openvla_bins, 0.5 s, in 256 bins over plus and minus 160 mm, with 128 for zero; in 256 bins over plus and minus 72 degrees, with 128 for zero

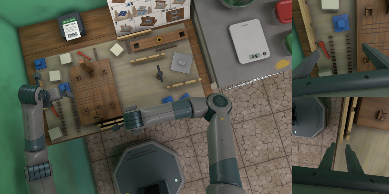R -48 113 1096, 0 10 100, -26 -96 9, 30. L -433 16 1084, 0 10 99, 95 -30 3, 128. Base. Camera 1199, 0 -10 -100

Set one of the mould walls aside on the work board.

129 131 168 128 128 128 59 128 128 128 128 128 128 255 128 128 128
